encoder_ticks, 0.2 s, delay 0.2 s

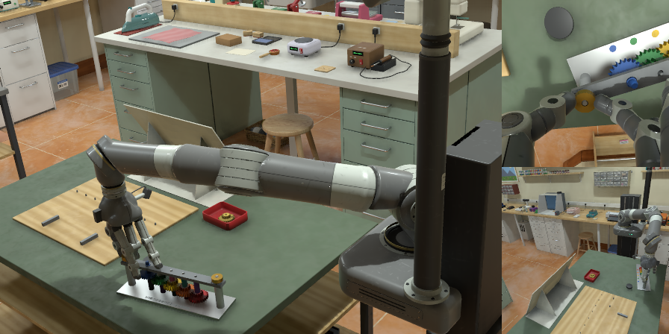R joints -54 70 -64 57 29 98 162, 697 336 109, 0 -1 -100, -99 13 0, 20, tips 0 -23 176, 30 102 174, 0 20 178, -30 95 177. Torso joints 781. Base. Camera -591 1182 1042, 63 -65 -43, -74 -66 -8
1439,2843,1316,2691,2376,3159,3890,20,0,-23,176,30,102,174,0,20,178,-30,95,177,781,0,0,2048

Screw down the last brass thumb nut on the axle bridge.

1438,2839,1321,2696,2372,3154,3869,24,0,-26,176,30,104,173,0,22,178,-30,96,176,781,0,0,2048
